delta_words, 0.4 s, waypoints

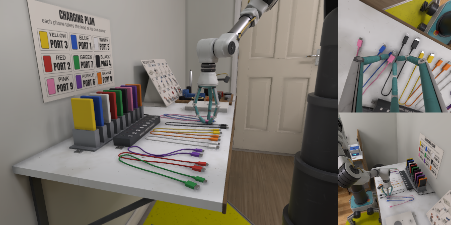R 155 267 893, 0 100 0, -38 0 -92, 23, tips 0 -27 200, 11 6 199, -12 7 200. Base. Camera 286, 0 25 97, 100 2 0

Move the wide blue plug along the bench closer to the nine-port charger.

R right 0 close 23t500519500i490494498m510494498 B500500500
